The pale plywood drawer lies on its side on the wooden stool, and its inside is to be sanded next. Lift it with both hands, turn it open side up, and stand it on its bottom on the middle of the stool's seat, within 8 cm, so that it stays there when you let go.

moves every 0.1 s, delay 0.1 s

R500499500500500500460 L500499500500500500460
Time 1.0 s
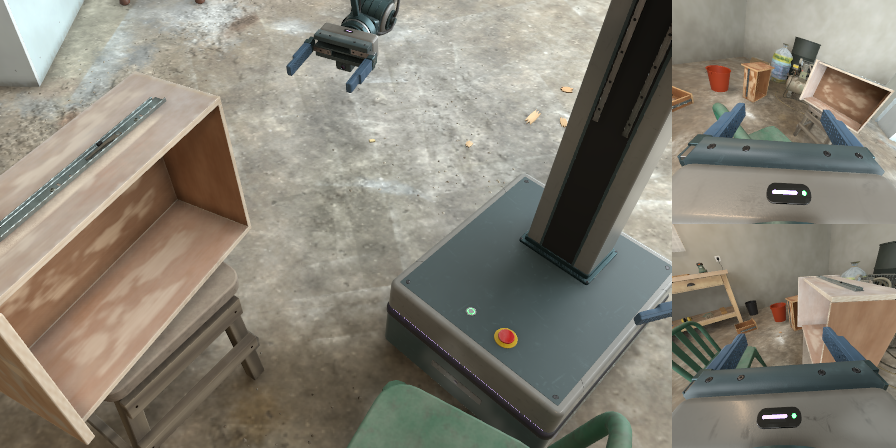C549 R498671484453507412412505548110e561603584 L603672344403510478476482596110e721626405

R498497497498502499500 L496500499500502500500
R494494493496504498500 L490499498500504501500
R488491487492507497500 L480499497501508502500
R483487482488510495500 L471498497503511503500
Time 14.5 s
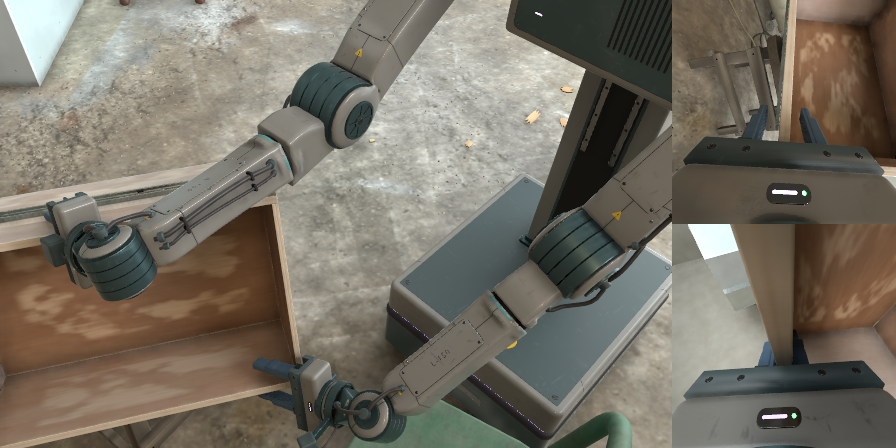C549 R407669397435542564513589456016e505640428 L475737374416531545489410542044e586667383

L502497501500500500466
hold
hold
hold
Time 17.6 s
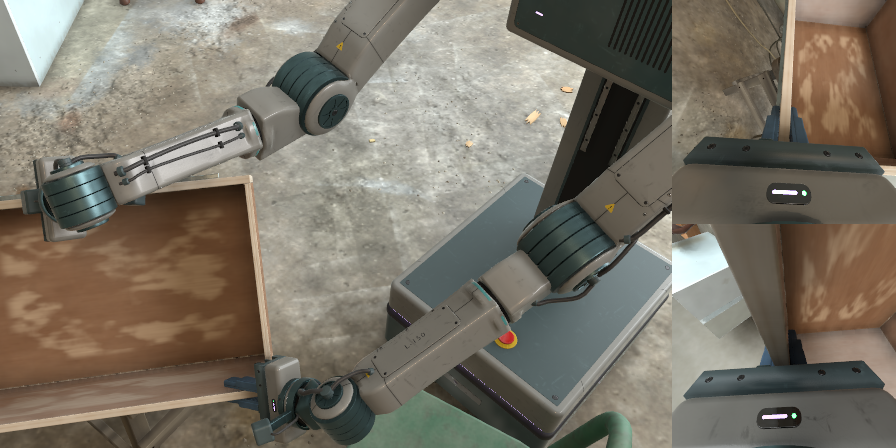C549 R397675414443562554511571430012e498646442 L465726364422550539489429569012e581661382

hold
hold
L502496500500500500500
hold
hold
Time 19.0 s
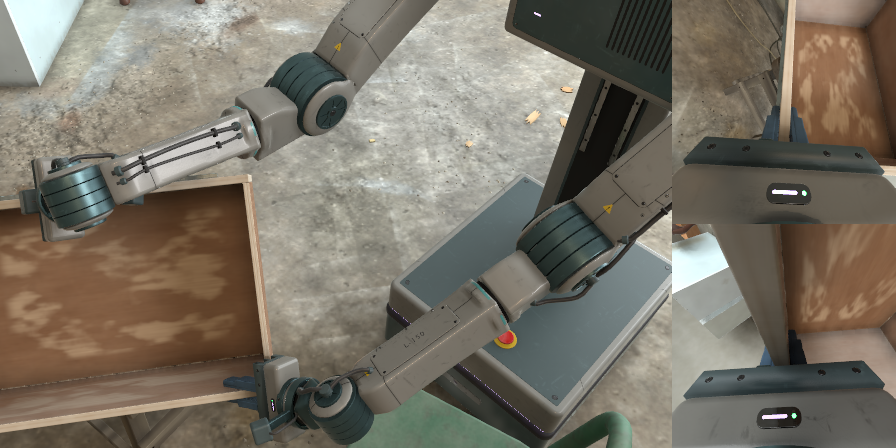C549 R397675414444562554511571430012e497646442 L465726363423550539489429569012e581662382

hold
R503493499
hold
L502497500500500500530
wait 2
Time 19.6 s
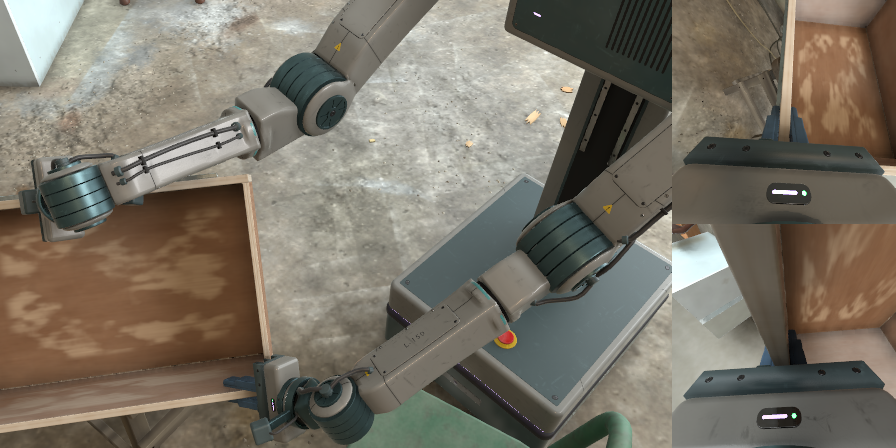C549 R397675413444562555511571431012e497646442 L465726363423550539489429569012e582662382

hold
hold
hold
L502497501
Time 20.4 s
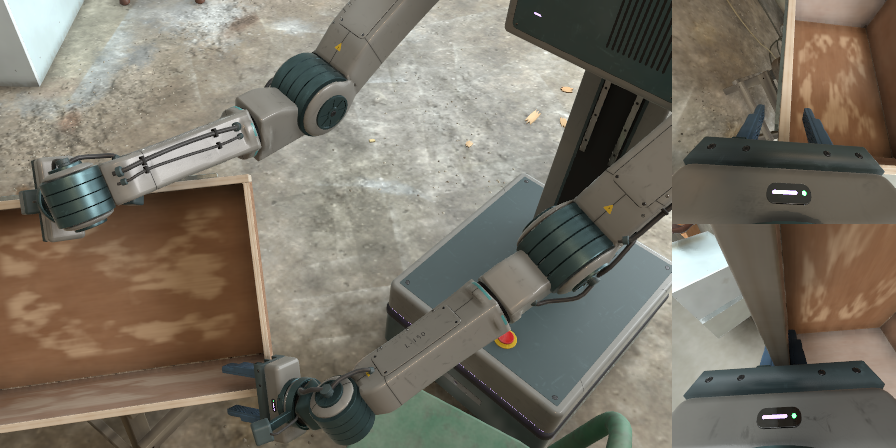C549 R397675413443562554511571431012e498646442 L466725363423550539489429569055e582662382

R502498509496500500500 L543474482
R500503519493501500500 L547471479
R499508528490501499500 L543472480
R498513533488501498500 L532478486
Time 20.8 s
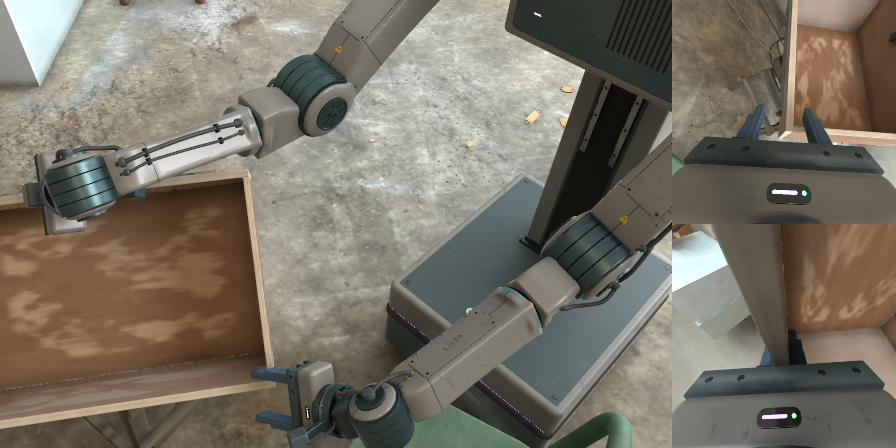C549 R396677417443565551512567427012e498649445 L479718357422550539489428569055e593673388

R497516535487501498500 L518486492
R497518535487501498500
R498520534487501498500 L503497499
R498521533487501498500
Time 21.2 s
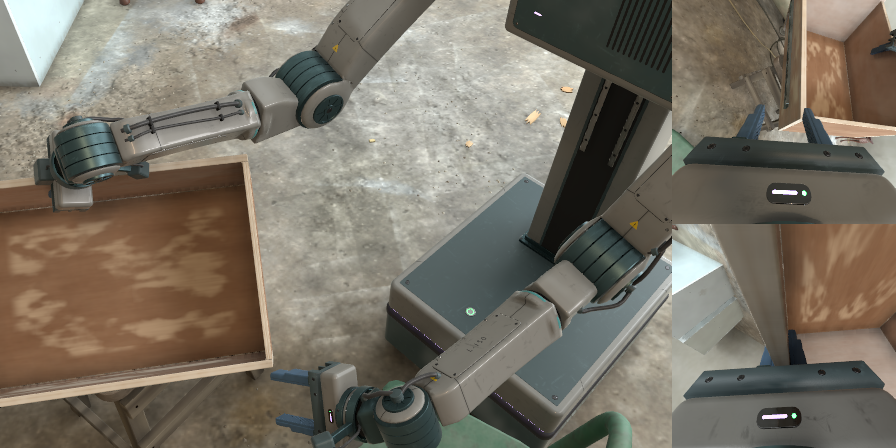C549 R394684430445574540514555417012e497657459 L485714354422549539489428569055e599677388

R498522532487501498500
R499523530487501498500
R499524529487501498500
R499525528487501498500
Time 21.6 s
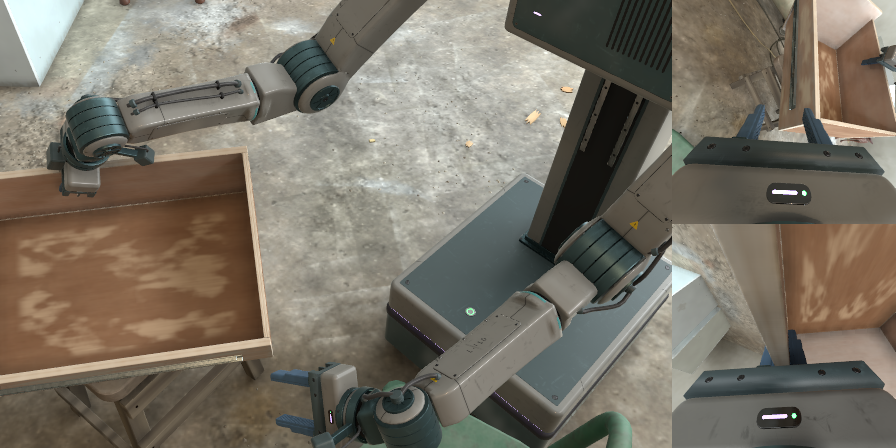C549 R392693441447581526515540409012e496662475 L485714354422549539489428569055e599677388

R499527527487501498500
R499528526487501498500
R500528524487501498500
R500529523488501498500
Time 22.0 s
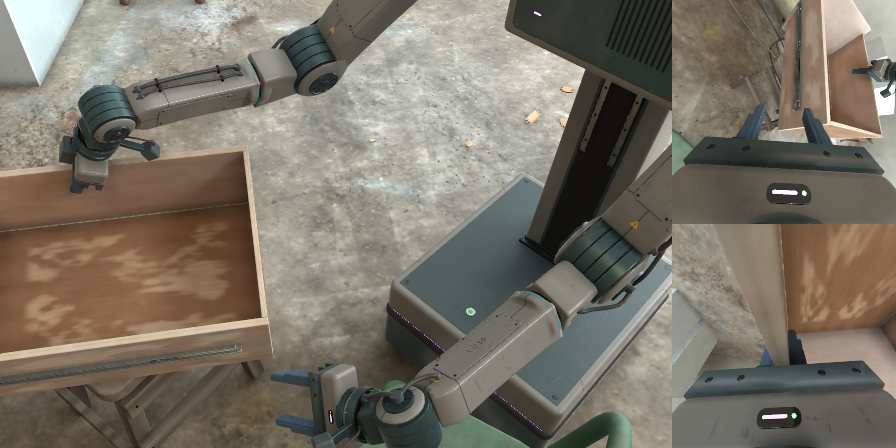C549 R391704450449585512516523404012e496665489 L485714354422549539489428569055e599677388

R500529521488501498500
R500528519489501498500
R501524516491501499500
R501517512493501499500
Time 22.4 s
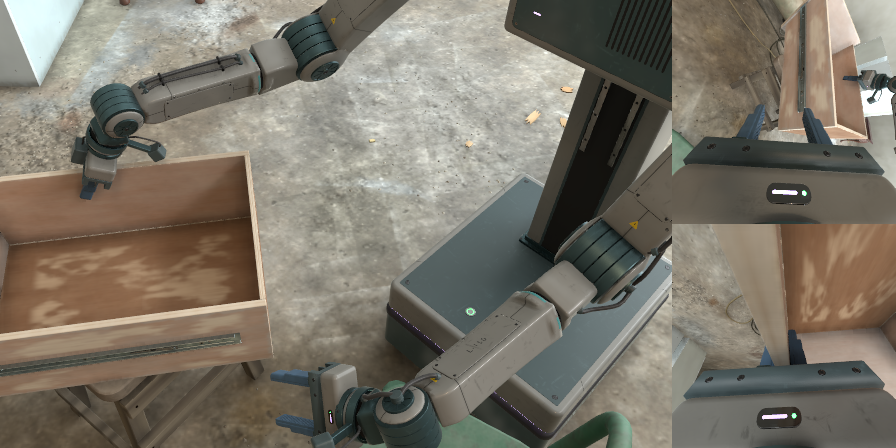C549 R390717457452588498516507402012e497665500 L485714354422549539489428569055e599677388

R502510508496501500500
R502503505
R502498503
hold
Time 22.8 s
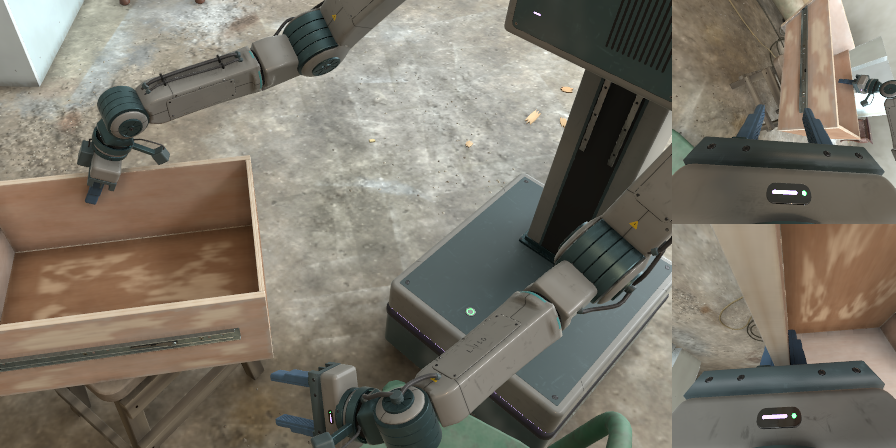C549 R390722460453588492516500401012e497665504 L485714354422549539489428569055e599677388

hold
L502498500
hold
L502497500
hold
L502497500
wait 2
R501498501501500500530
hold
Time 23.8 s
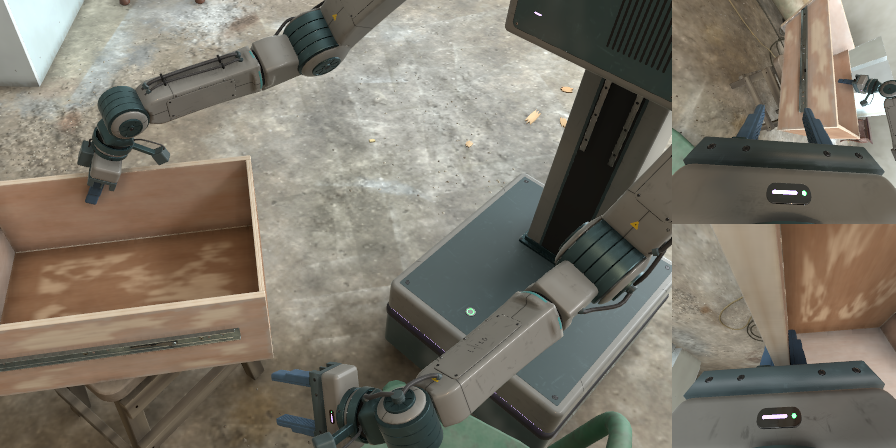C549 R390722460453588492516500401012e497665504 L485714354422549539489428569055e599677388

hold
hold
hold
hold
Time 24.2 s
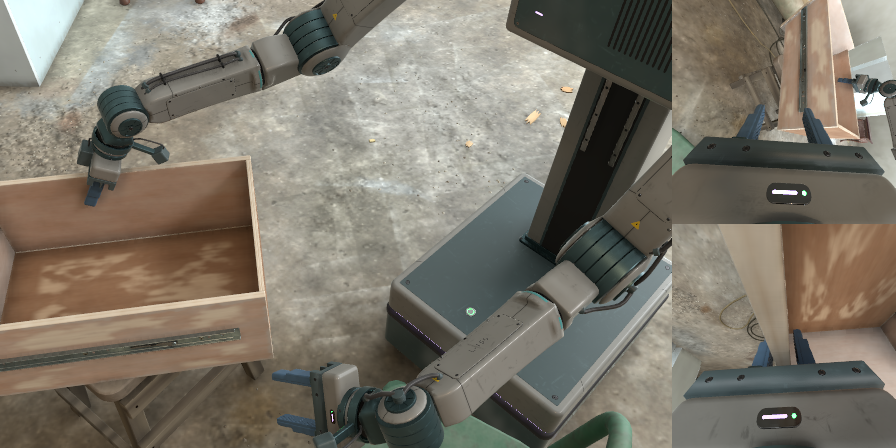C549 R390722460452588493516500401038e497665504 L486714354422549539489428569055e599677388

R506492500501500500513
R512479501
R520464503
R526451504
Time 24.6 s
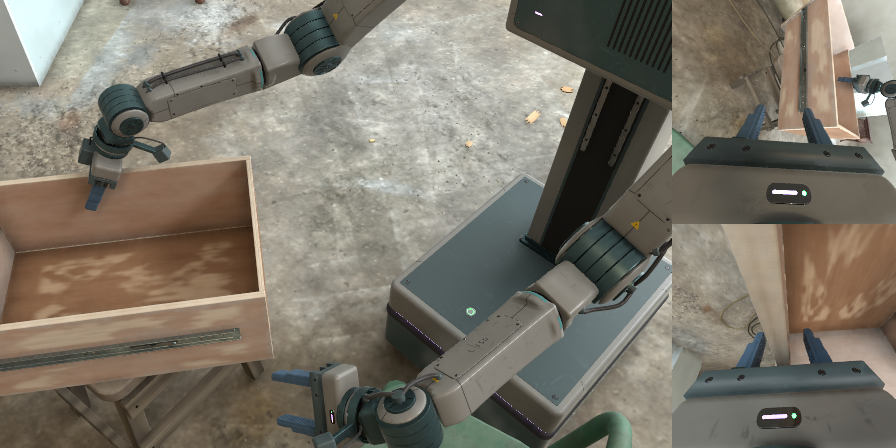C549 R391720460452588494516501401055e498666505 L485714354422549539489428569055e599677388

R530444505
R532441504
R531444504
R527451503
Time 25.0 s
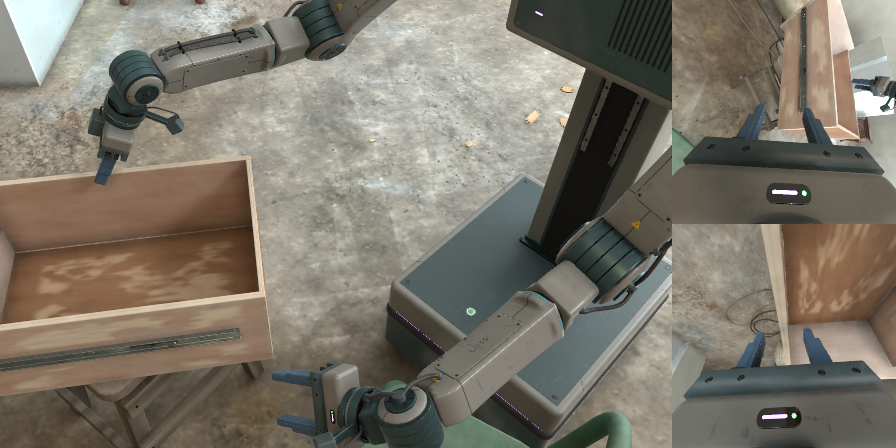C549 R400703461452588494516502401055e500665517 L486714354422549539489428569055e599677388

R520465503
R511480502
R505491501
hold
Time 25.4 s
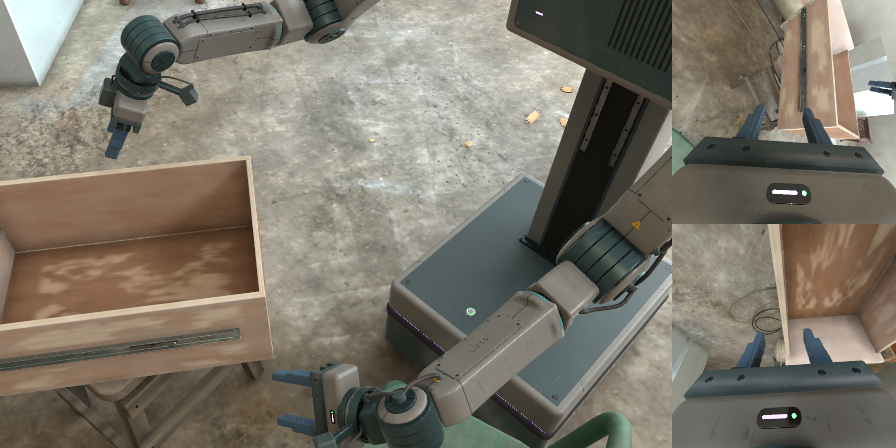C549 R408690462452588494516502401055e499662525 L486714354422549539489428569055e599677388

hold
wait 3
R501497499
hold
hold
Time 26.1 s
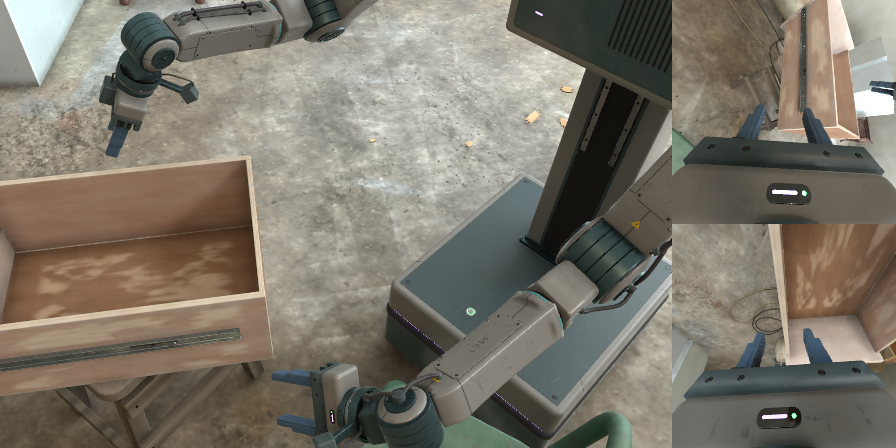C549 R408689462453588494516502401055e499662525 L486714354422549539489428569055e599677388

hold
hold
hold
hold
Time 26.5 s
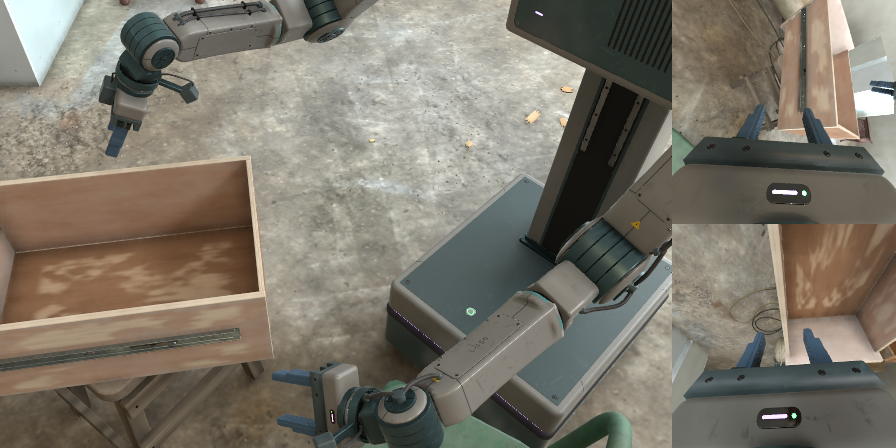C549 R408689462453588494516502401055e499662525 L486714354422549539489428569055e599677388

hold
hold
hold
hold
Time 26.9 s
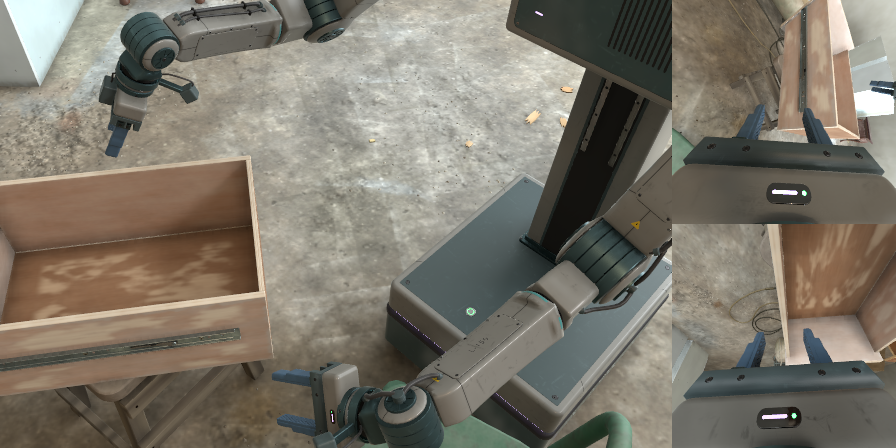C549 R408689462453588494516501401055e499662525 L486714354422549539489428569055e599677388

done
